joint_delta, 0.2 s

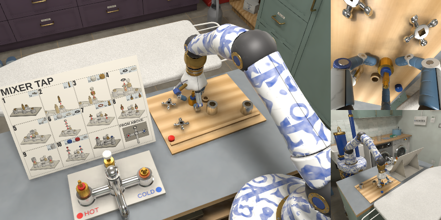R joints -15 51 -12 78 12 52 3, 616 70 17, 0 0 -100, 100 -7 0, 46, tips 0 -31 133, 26 16 133, -26 15 133. Torso joints 532. Base. Camera -121 432 853, 64 -22 -73, -35 -94 -3

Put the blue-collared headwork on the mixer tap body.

R500500500500500500500491t500504500i496497500m505497500
